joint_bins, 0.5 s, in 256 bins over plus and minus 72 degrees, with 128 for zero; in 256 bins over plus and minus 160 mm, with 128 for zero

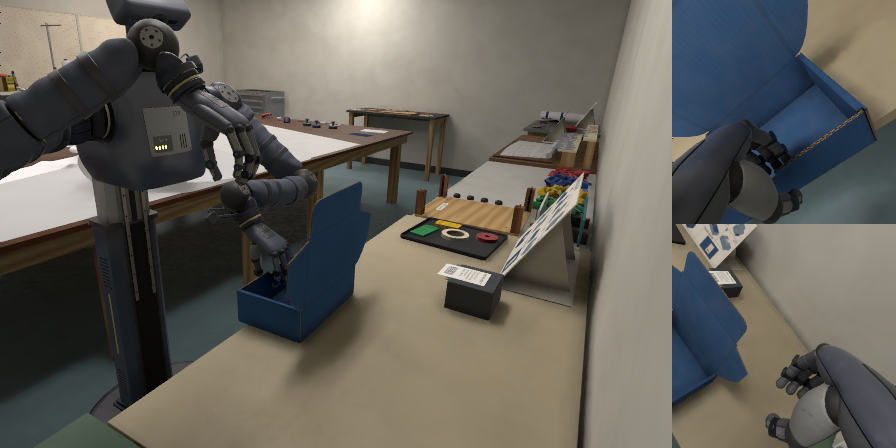R joints 80 52 -51 113 76 -90 29, 521 -201 1176, 0 0 -100, 91 42 0, 31, tips 15 24 124, 21 70 125, 4 70 126, -13 71 121, -28 72 109. L joints 44 23 -82 120 9 -99 85, 413 19 855, 2 0 -100, -100 -4 -2, 29, tips 15 -25 125, 21 -69 125, 4 -69 126, -12 -70 121, -28 -72 109. Torso joints 733. Base. Camera 1035 -721 1347, -48 81 -34, 85 52 3

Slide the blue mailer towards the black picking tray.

128 128 128 128 128 128 128 84 128 128 128 128 128 128 128 128 128 128 128 128 128 128 128 128 128 128 128 128 128 128 45 128 122 128 128 132 128 128 132 128 128 132 128 128 132 128 128 128 128 128
